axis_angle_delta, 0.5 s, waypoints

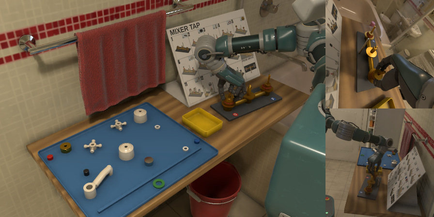R 420 -455 66, 0 0 -100, -82 -57 0, 28, tips 15 24 125, 24 67 126, 6 67 125, -10 43 56, -22 42 51. Base. Camera 49 486 698, 48 -67 -57, -81 -58 1

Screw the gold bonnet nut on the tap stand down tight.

position: 0.0 0.0 0.1; rotation: 0.00 0.01 -1.00 18.5; gripper: 1.3; thumb: 0.3 1.3 -0.3; index: -0.1 -1.0 -0.2; middle: 0.0 -0.5 -0.1; ring: 0.0 0.0 0.0; little: 0.0 0.0 0.0
